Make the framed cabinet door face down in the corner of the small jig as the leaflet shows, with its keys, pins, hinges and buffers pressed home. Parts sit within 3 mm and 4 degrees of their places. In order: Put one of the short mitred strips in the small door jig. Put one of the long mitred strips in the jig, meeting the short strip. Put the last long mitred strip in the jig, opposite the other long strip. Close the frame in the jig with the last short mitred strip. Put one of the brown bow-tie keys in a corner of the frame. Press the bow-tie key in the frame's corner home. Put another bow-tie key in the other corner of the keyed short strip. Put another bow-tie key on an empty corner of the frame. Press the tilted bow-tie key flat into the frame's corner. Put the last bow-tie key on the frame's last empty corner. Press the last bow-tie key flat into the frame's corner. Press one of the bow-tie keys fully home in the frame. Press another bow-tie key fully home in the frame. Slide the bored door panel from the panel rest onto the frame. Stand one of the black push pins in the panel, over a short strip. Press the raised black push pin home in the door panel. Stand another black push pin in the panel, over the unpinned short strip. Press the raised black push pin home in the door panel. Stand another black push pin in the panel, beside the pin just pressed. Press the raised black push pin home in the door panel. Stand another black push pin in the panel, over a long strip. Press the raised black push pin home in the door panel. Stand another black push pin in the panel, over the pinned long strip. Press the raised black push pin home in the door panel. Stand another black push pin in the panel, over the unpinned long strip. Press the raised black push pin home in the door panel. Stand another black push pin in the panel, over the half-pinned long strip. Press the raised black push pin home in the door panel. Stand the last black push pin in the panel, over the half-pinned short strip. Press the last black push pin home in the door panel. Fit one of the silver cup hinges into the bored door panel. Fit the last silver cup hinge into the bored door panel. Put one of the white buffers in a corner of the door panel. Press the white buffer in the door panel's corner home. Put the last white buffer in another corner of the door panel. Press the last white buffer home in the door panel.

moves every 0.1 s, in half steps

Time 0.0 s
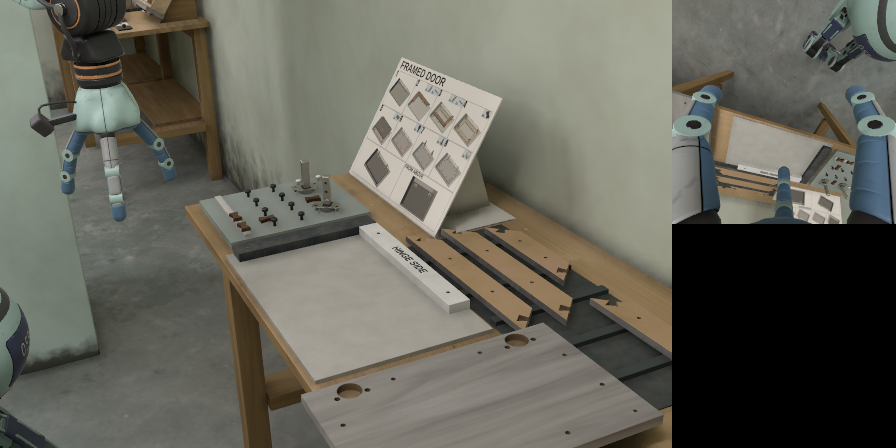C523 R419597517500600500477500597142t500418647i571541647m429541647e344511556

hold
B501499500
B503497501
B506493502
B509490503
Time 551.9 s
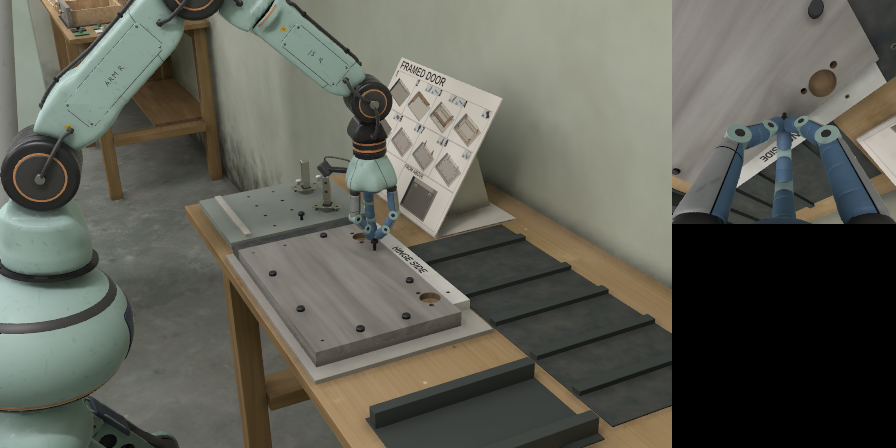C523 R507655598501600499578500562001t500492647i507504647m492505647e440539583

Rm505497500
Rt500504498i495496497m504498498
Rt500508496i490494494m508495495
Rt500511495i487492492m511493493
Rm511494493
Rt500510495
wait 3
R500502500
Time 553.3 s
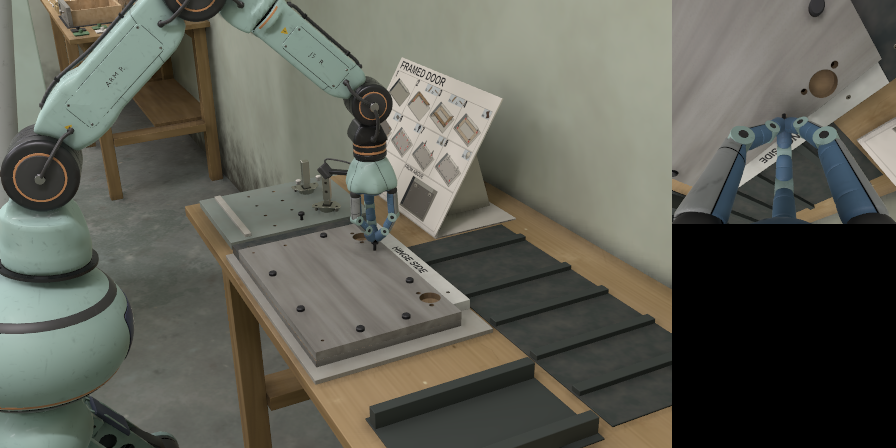C523 R507656598501600500578500562000t500494647i506504648m494504647e441539583

R498510499
R500512500
R500514500
R500512500
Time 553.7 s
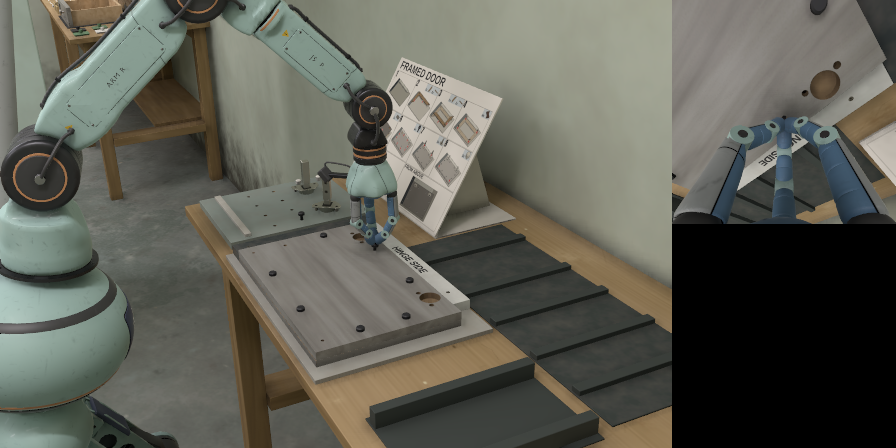C523 R507658598501600500578500562000t500494647i506504647m494504646e441540583

R498512500
R500500500
hold
Rt500508496i490493494
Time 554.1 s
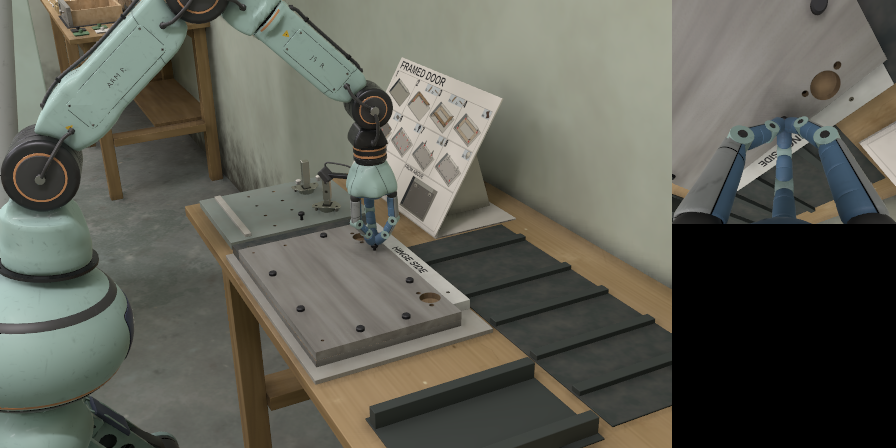C523 R507658598501600499578500562000t500494647i506504647m493504647e441540583

Ri489493494
Ri490493495
hold
R500502500
R500508500
R500512500t500507496
R500514498
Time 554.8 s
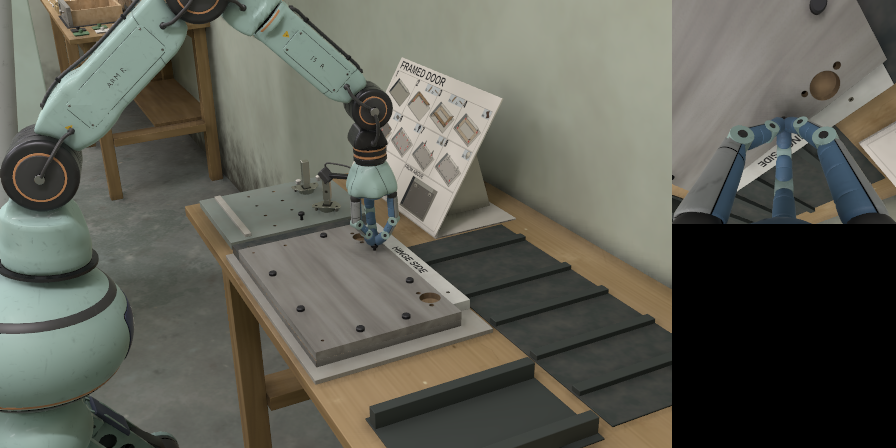C523 R508658598501600500578499562000t500494647i506504648m493504647e442540583

R498516499
R498518499
R498518499
R500518498
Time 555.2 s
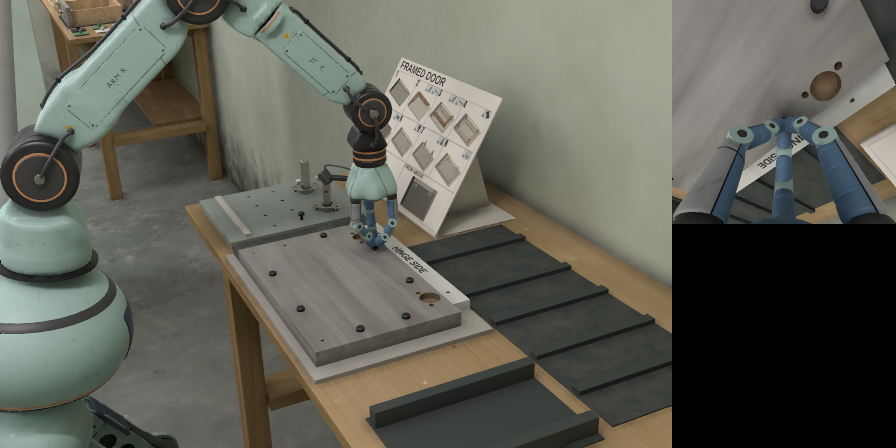C523 R508659598501600500578499562000t500494647i506504648m493504647e442541583

R500516498
R498516499
R498518499
R500518498
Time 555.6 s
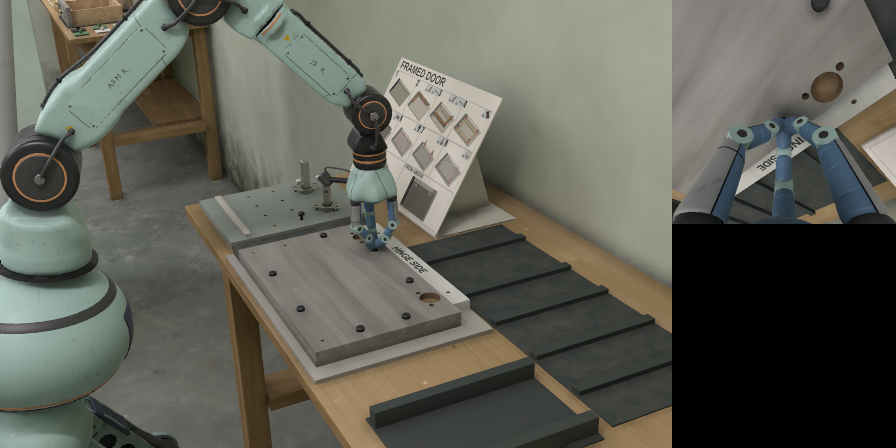C523 R508660598501600500578499562000t500494647i506504648m493504646e442541584

R500518498i490494494
R500520498
hold
Rt500508497
hold
hold
R500520498m508495496
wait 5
R502496500i491494494m507495496
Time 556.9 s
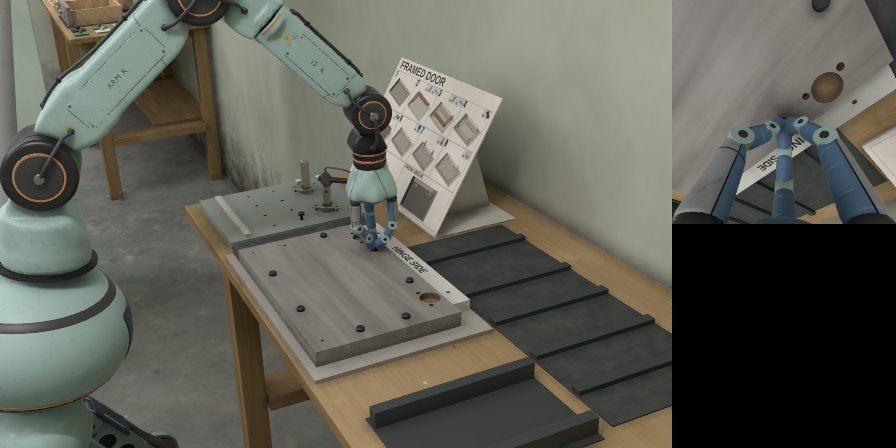C523 R507660598501600500578499562000t500494647i506504648m493504646e442541584

R500488500t500501498i496497496m502498498
R495480503t500491499i506502498m494503499
R485476512t500487500i511505499m490506500
R474474529t500488500i511506500m490506500
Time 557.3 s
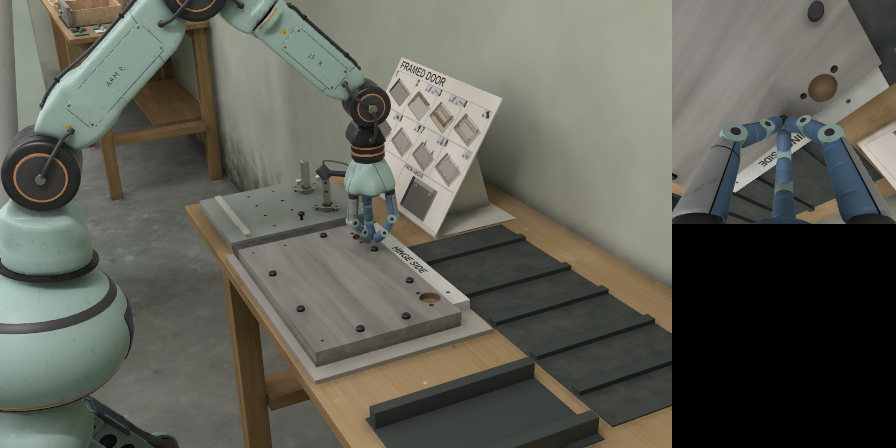C523 R506656599501600500578500562009t500487646i510506646m489506646e440539584

R463482542m493504501
R453488551t500497500
R450494556
R454496555
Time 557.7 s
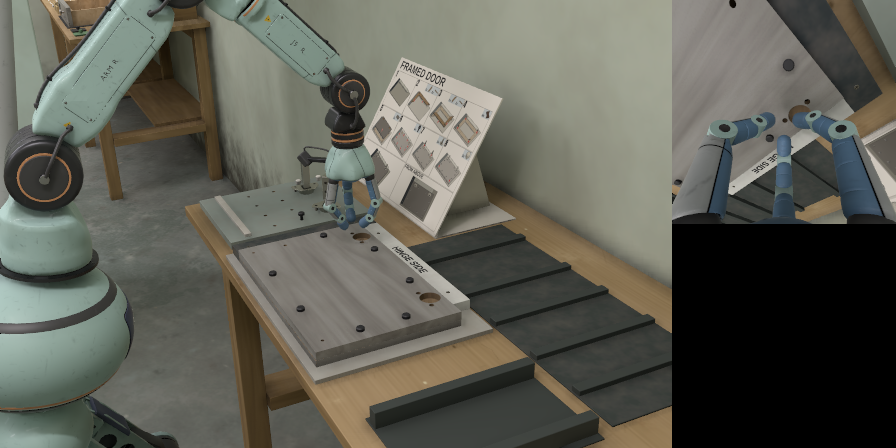C523 R497653610501600499578500562025t500480647i518510646m482510647e434534588

R455500551
R456502546
R458502546
R456504546
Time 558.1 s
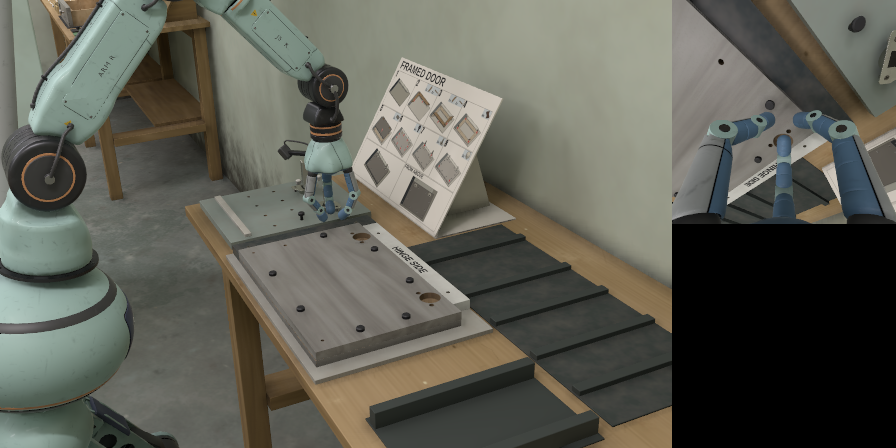C523 R487653621501600499578500562025t500480647i518510647m482510647e429532592

R458504546
R461504549
R463504551
R468506553
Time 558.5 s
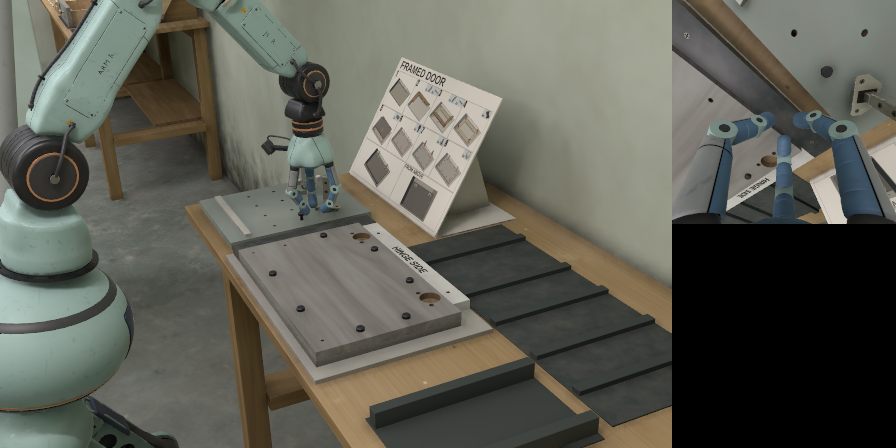C523 R479654630501600499578500562025t500480647i518510647m482510647e426531596

R473506558
R473508565
R475510564
R483516546
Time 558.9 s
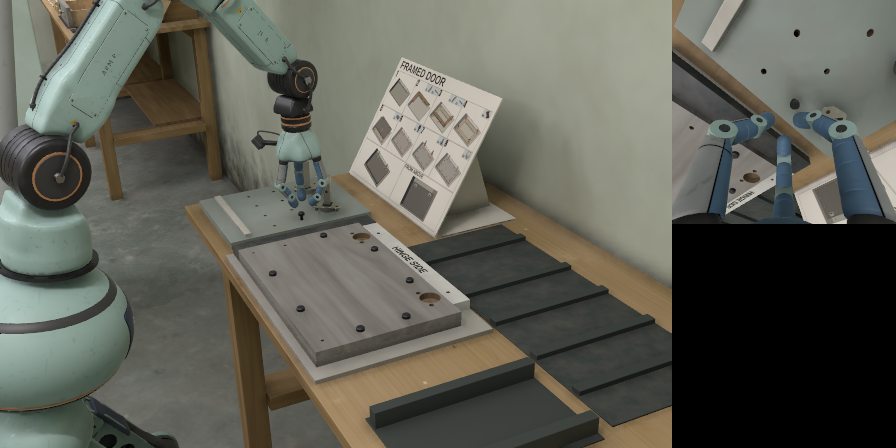C523 R472656644501600499578500562025t500480647i518510647m482510647e425534602

R491520523
R498524507
R500522500
R500514498
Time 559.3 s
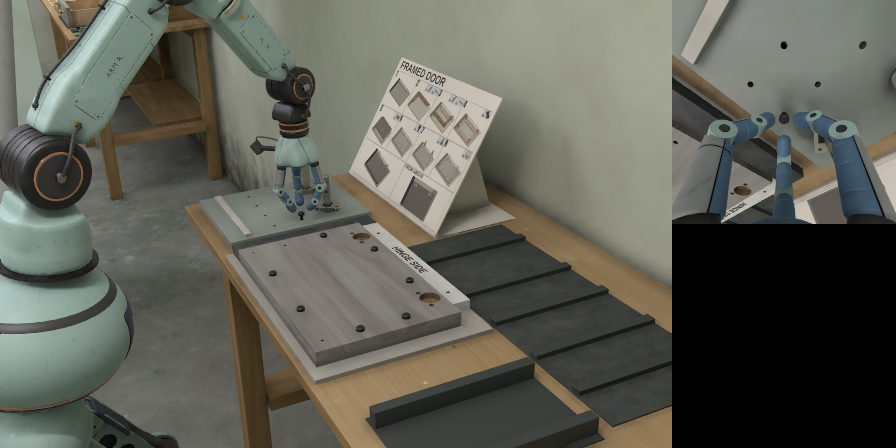C523 R471660647501600499578500562025t500480647i518510647m482510647e426536605

hold
hold
hold
R500506500
R500514500
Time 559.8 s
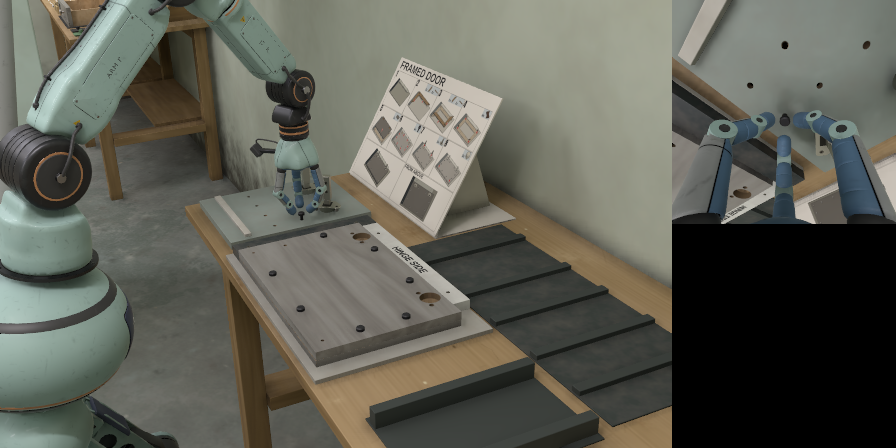C523 R471661647501600499578500562025t500480647i518510647m482510647e427537606

R500518500
R500514502
R500508500
hold
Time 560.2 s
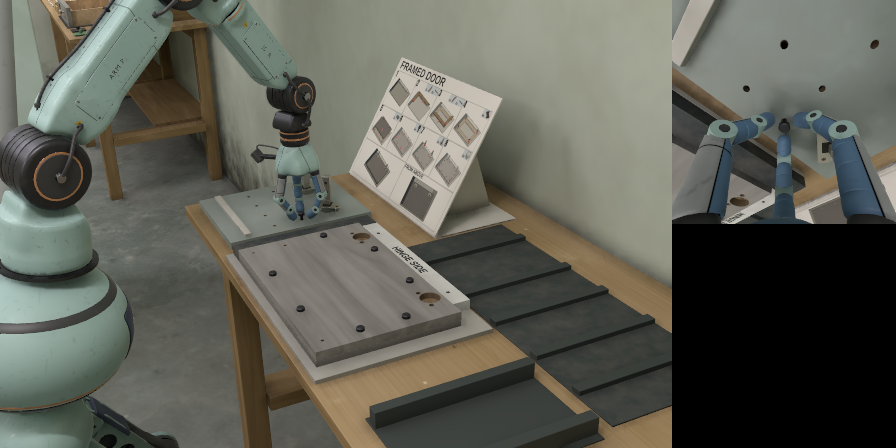C523 R471665647501600499578500562025t500480647i518510647m482510647e428538607

R500502500
hold
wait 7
Rt500506500i496498500m504497500
hold
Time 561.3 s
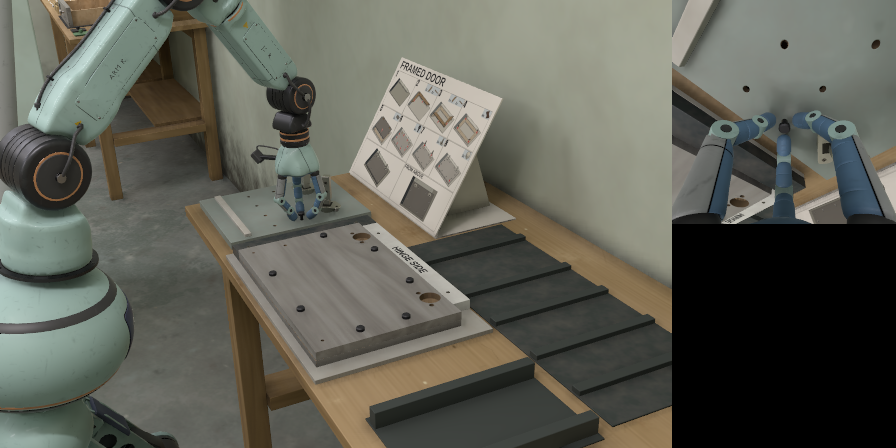C523 R471665647501600499578500562021t500482647i516510647m484509647e428538607

Rt500506500i496497500m505497500
Rt500506500i496497500m505497500
Rt500506500i496497500m505498500
Rt500506500i495498500m505497500
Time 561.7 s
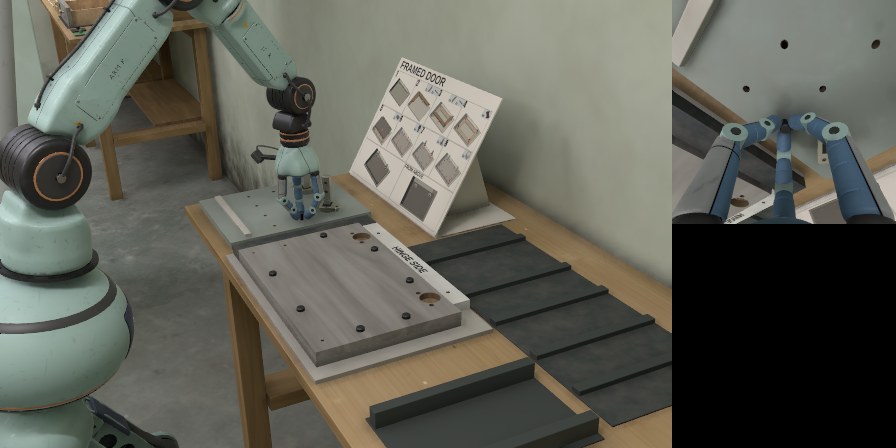C523 R471665647501600499578500562011t500488648i513507647m488507648e428538607

Rt500503498i496498498m504498498
R500500500t500506496i492495495m508495495
Rt500508495i490494493m511494493
Rt500507496
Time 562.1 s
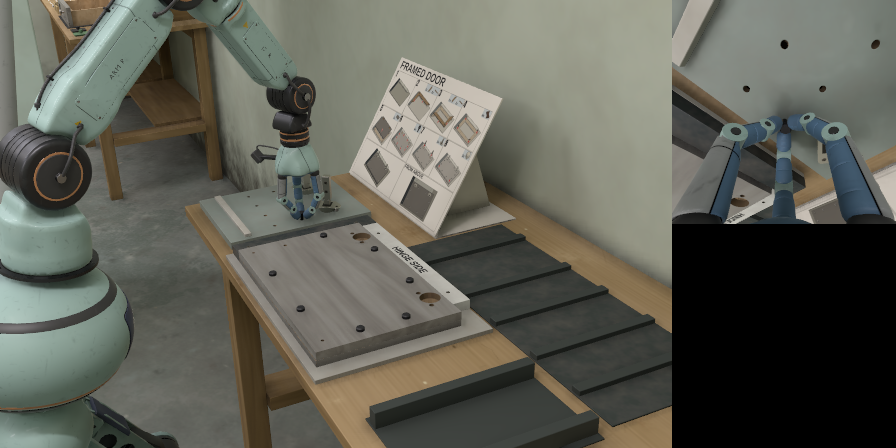C523 R471665647501600499578500562009t500489647i512507647m489506647e428538607

Rm510494494
hold
hold
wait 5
R502492500
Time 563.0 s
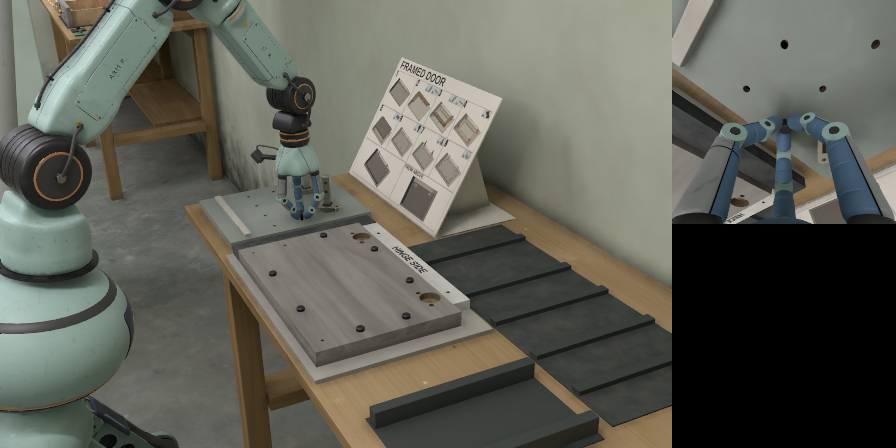C523 R471665647501600499578500562009t500489647i512506646m489506647e428538607

R502484500
R500482500
R500484500
R500490500
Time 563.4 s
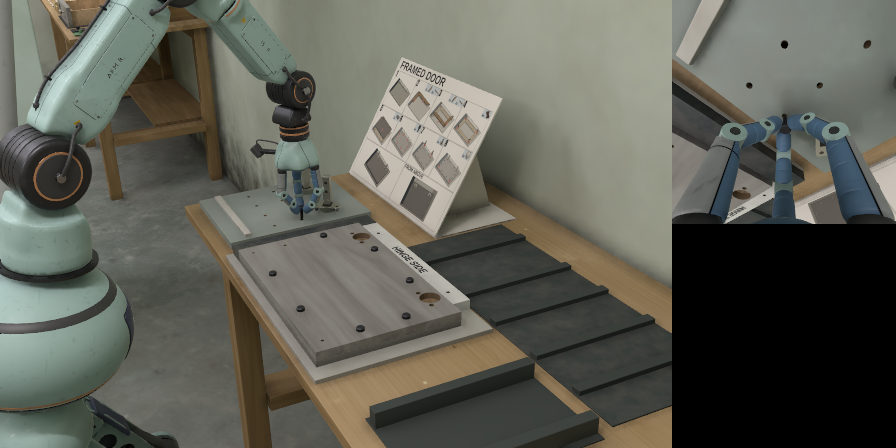C523 R471661647501600500578500562009t500489647i512506646m489506647e427537606

hold
Ri491496495
hold
R500498500
R500486500
R500472498
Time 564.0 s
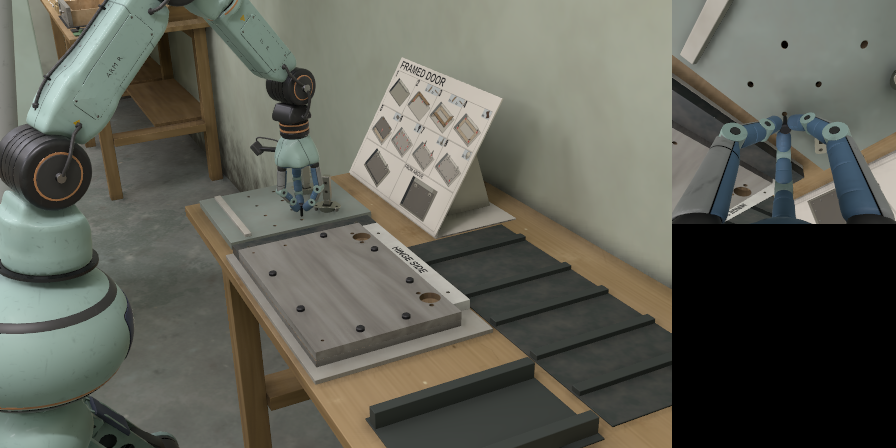C523 R471660647501600500578500562009t500489646i512506646m489506647e426536605

R499466494
R497466486
R491474465
R488482443
